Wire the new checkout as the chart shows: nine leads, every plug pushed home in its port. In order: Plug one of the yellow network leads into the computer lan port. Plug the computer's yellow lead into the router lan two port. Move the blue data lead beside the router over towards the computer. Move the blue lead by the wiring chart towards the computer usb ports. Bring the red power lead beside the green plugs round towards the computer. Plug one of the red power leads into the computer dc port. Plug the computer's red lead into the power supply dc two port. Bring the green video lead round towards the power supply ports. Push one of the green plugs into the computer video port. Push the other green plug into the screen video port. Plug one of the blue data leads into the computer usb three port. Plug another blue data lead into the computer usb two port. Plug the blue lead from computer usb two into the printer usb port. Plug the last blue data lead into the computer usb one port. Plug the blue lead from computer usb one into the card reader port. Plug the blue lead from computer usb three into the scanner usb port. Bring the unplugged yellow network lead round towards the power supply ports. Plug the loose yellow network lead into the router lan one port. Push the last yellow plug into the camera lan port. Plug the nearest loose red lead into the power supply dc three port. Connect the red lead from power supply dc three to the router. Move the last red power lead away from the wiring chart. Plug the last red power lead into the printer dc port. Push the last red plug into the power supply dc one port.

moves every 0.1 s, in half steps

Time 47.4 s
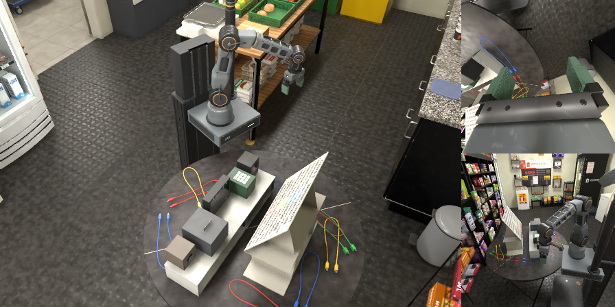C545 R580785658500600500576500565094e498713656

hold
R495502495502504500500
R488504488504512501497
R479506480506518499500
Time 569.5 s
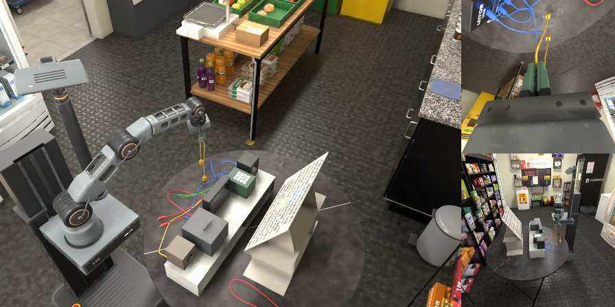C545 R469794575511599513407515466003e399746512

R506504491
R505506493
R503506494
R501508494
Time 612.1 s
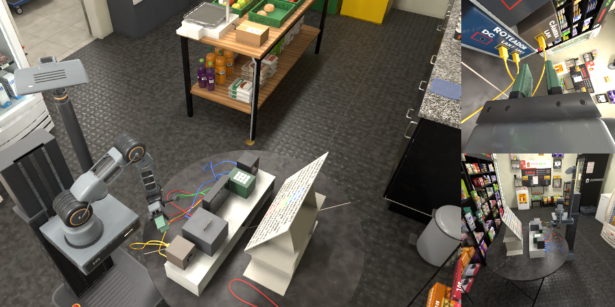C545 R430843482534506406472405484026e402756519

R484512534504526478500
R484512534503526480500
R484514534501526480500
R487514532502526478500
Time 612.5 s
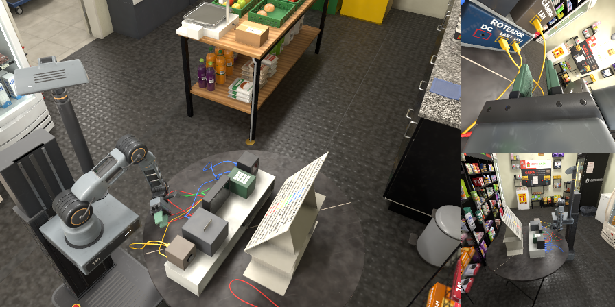C545 R426846490516503401454412490026e402763522

R489512531504526478504
R492510525504526478500
R493510521502524478500
R493508517502524478497
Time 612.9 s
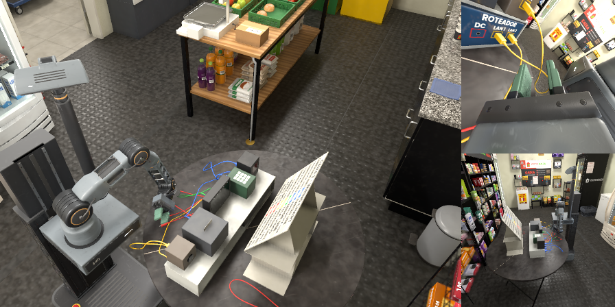C545 R424849496497504400438421499030e404768524

R494508513502524478500
R494508509502524478500
R492508509502524478500
R494508509504524476500
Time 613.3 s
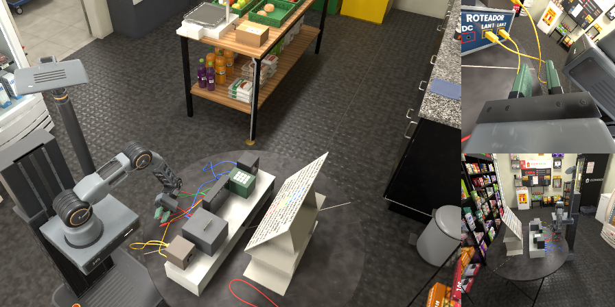C545 R423851499479507402426433511027e406771522

R496508510504524476500
R496508510502524478500
R494508509502524478500
R494508511502524476500
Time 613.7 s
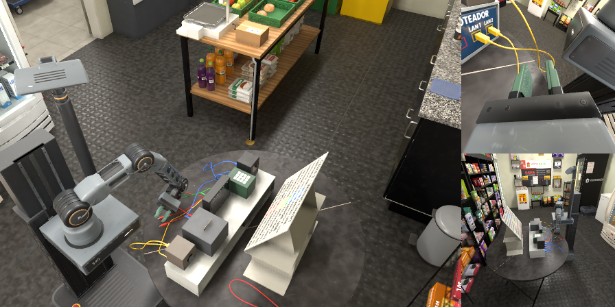C545 R422852501463514408419447524027e409772520

R496508512502524478500
R496508512502524478500
R496508512502524476500
R496510512502524476500
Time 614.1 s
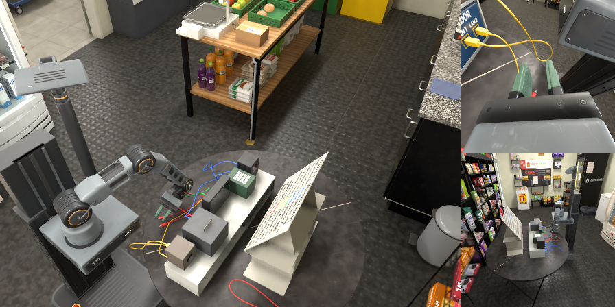C545 R421854504450523416416462539027e410771518

R496512512504524478500
R496510512504524478500
R498508510502524478500
R499510508502524476500
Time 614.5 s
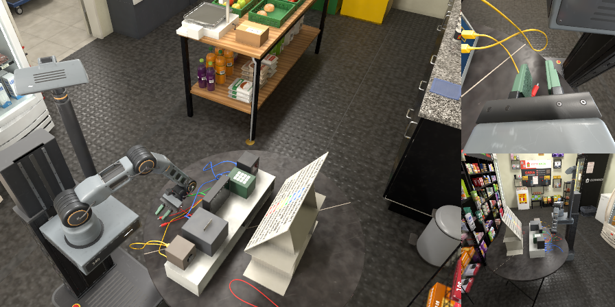C545 R421857506440533427420476554027e412770515

R501510508502524476500
R501508508504524478500
R501508506503524480500
R501508506504526478500
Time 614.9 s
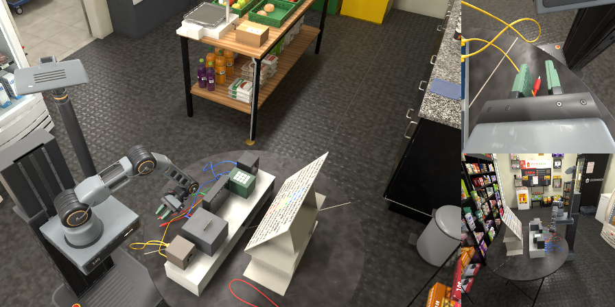C545 R421859508435545439428488568027e413767512

R501508506504526478500
R503506505501524480500
R504506503501522482500
R504506503503520484500
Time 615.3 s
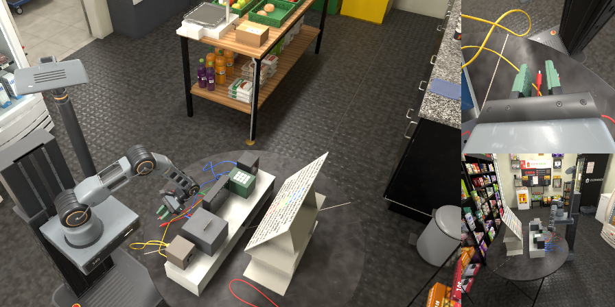C545 R422860509432556452441497580027e414763508

R502504502502516486500
R502502502502512488500
R502500502501508492500
hold
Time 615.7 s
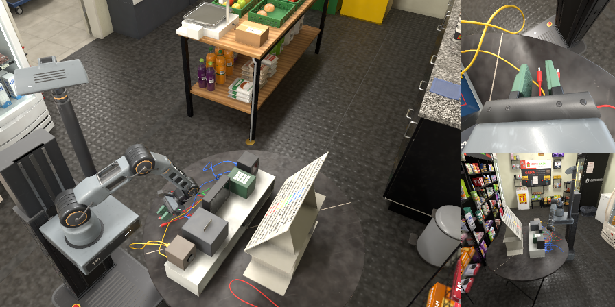C545 R422861510433562458447500585027e414760506

R500500500500502500500
hold
hold
hold
R500508498500500502503
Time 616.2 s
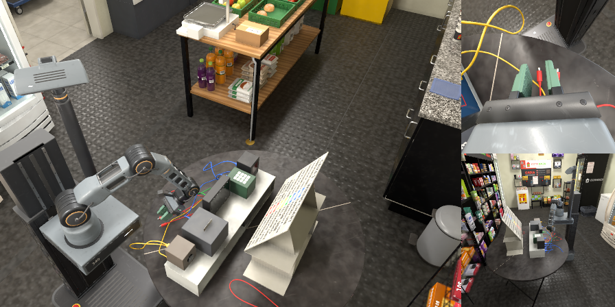C545 R422861510433561459448500585027e414760506

R502516498497500504497
R502520498495500505500
R503520496497500508495
R503522496497502506500
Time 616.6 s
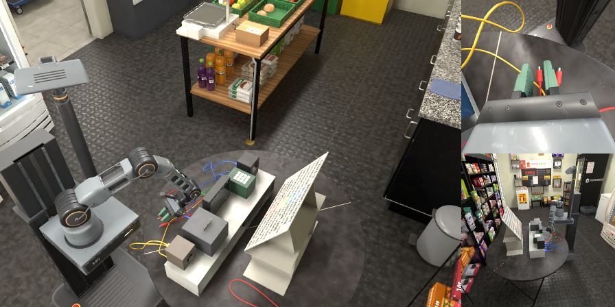C545 R423865509430558457448500585022e416766507

R500522498497502506500
R500522498
R501520496
R500518498
